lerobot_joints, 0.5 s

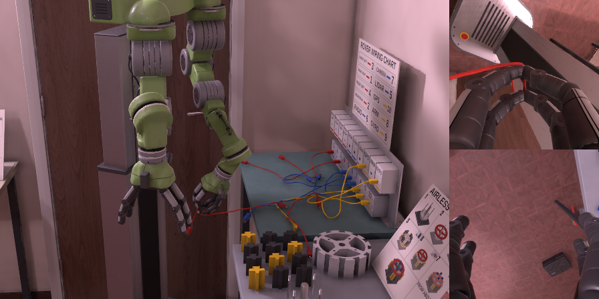R joints 63 5 87 24 111 158 44, 297 -617 297, 0 0 -100, 100 7 0, 126, tips 18 -74 147, 18 74 147, -18 74 147, -18 -74 147. L joints -50 -44 91 28 61 -115 121, 166 -57 33, -49 -4 -87, -70 -58 42, 0, tips 17 2 146, 18 -6 147, -18 -4 146, -18 4 147. Torso joints 825. Base. Camera 847 -1629 918, -33 87 -37, 93 36 1
{"right_j1.pos": 62.8, "right_j2.pos": 5.2, "right_j3.pos": 87.1, "right_j4.pos": 24.1, "right_j5.pos": 111.2, "right_j6.pos": 158.1, "right_j7.pos": 44.4, "right_grip.pos": 100, "right_thumb_x.pos": 18.4, "right_thumb_y.pos": -73.8, "right_thumb_z.pos": 146.7, "right_index_x.pos": 18.4, "right_index_y.pos": 73.7, "right_index_z.pos": 146.7, "right_middle_x.pos": -18.4, "right_middle_y.pos": 73.7, "right_middle_z.pos": 146.7, "right_ring_x.pos": -18.4, "right_ring_y.pos": -73.7, "right_ring_z.pos": 146.7, "left_j1.pos": -49.6, "left_j2.pos": -43.7, "left_j3.pos": 91.3, "left_j4.pos": 28.3, "left_j5.pos": 61.5, "left_j6.pos": -114.8, "left_j7.pos": 121.2, "left_grip.pos": 0, "left_thumb_x.pos": 17.2, "left_thumb_y.pos": 1.9, "left_thumb_z.pos": 145.9, "left_index_x.pos": 18.4, "left_index_y.pos": -5.5, "left_index_z.pos": 146.6, "left_middle_x.pos": -18.4, "left_middle_y.pos": -3.9, "left_middle_z.pos": 146.4, "left_ring_x.pos": -18.4, "left_ring_y.pos": 3.7, "left_ring_z.pos": 146.8, "t1.pos": 824.8, "forward.pos": 0.0, "left.pos": 0.0, "turn_left.pos": 0.0}

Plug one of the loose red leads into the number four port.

{"right_j1.pos": 62.8, "right_j2.pos": 5.3, "right_j3.pos": 87.0, "right_j4.pos": 24.1, "right_j5.pos": 111.2, "right_j6.pos": 158.0, "right_j7.pos": 44.3, "right_grip.pos": 100, "right_thumb_x.pos": 18.4, "right_thumb_y.pos": -73.8, "right_thumb_z.pos": 146.7, "right_index_x.pos": 18.4, "right_index_y.pos": 73.6, "right_index_z.pos": 146.7, "right_middle_x.pos": -18.4, "right_middle_y.pos": 73.6, "right_middle_z.pos": 146.7, "right_ring_x.pos": -18.4, "right_ring_y.pos": -73.6, "right_ring_z.pos": 146.7, "left_j1.pos": -50.4, "left_j2.pos": -44.4, "left_j3.pos": 91.4, "left_j4.pos": 28.6, "left_j5.pos": 62.1, "left_j6.pos": -114.0, "left_j7.pos": 121.0, "left_grip.pos": 0, "left_thumb_x.pos": 19.0, "left_thumb_y.pos": -26.6, "left_thumb_z.pos": 126.1, "left_index_x.pos": 18.4, "left_index_y.pos": 36.3, "left_index_z.pos": 114.6, "left_middle_x.pos": -18.4, "left_middle_y.pos": 37.3, "left_middle_z.pos": 112.9, "left_ring_x.pos": -18.4, "left_ring_y.pos": -37.3, "left_ring_z.pos": 113.1, "t1.pos": 824.8, "forward.pos": -0.1, "left.pos": -0.1, "turn_left.pos": 0.0}
